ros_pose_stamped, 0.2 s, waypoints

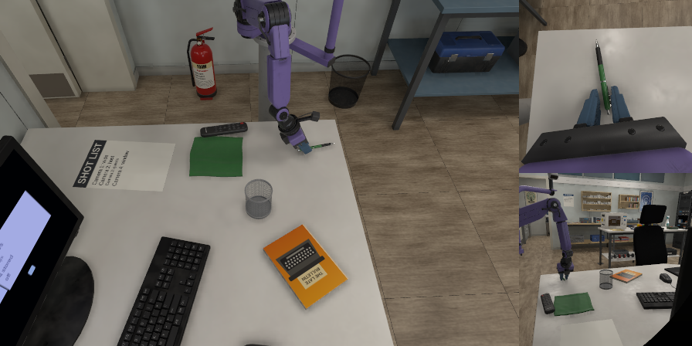R 220 347 17, -42 28 -87, 55 83 0, 23. Camera 940 774 924, -46 -41 -79, -67 74 1
pose: {position: {x: 0.2200, y: 0.3471, z: 0.0174}, orientation: {x: -0.279, y: -0.925, z: -0.074, w: 0.247}}
gripper: {position: 0.0227}

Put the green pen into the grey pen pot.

pose: {position: {x: 0.2193, y: 0.3474, z: 0.0165}, orientation: {x: -0.279, y: -0.924, z: -0.075, w: 0.249}}
gripper: {position: 0.0106}
